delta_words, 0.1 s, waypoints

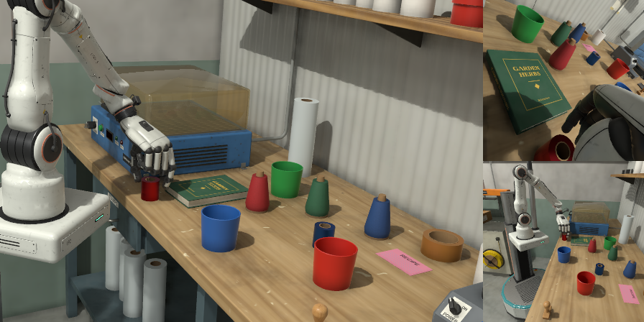R -214 656 1751, 0 100 0, 91 0 -41, 46, tips 21 20 176, 21 112 178, 9 62 105, -14 57 94, -31 56 85. Camera 715, 2 31 95, 100 -8 0

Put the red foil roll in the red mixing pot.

R left 1 up 1 tipaway 0 close 5t500505500i500495500m500500499l500500500
